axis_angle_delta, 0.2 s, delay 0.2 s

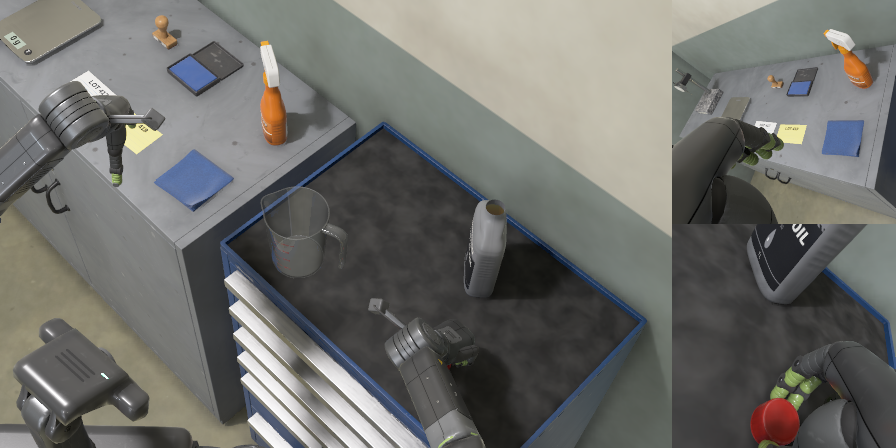R 324 -537 19, 0 0 -100, 67 -74 0, 31, tips 16 23 124, 24 69 125, 6 68 125, -10 40 64, -21 39 57. L 503 -5 366, 0 0 -100, -100 0 0, 96, tips 15 12 123, 21 -106 124, 4 -106 125, -13 -107 122, -28 -104 102. Camera -429 -344 1480, 58 0 -81, 1 -100 1

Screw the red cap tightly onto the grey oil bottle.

right position: 0.0 0.0 0.0; gripper: 1.6; thumb: 0.3 3.2 -1.1; index: -0.2 -1.8 -0.5; middle: -0.1 -1.6 -0.6; ring: 0.0 0.0 -0.4; little: 0.1 0.0 -0.2
left position: 0.0 0.0 0.0
